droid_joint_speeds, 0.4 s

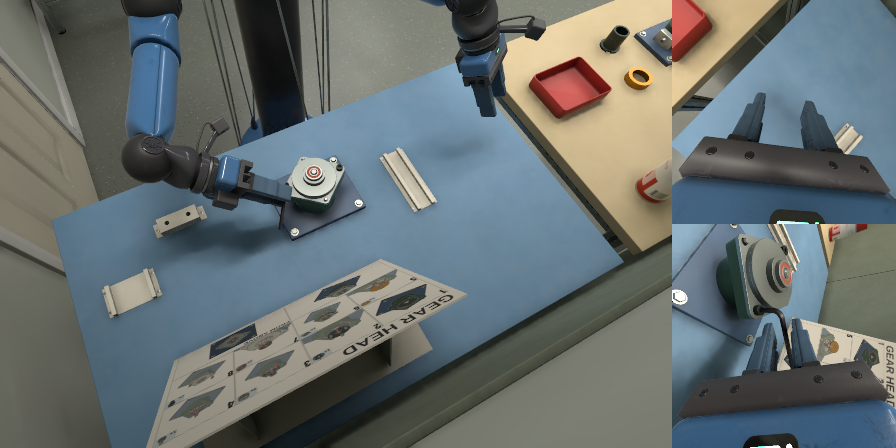R joints 5 0 92 60 -84 13, 483 -61 113, 21 84 -49, 23 45 86, 22. L joints 19 -18 129 -15 -83 -153, 380 380 145, 35 40 -85, 75 -66 0, 47. Torso joints 804. Base. Camera 832 -62 763, -38 12 -92, 23 97 3

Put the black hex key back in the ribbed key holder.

[-0.01, 0.00, 0.01, -0.02, 0.00, 0.01, 1.00, 0.00, 0.00, 0.00, 0.00, 0.00, 0.00, 0.50, 0.000, 0.000, 0.000, 0.000]
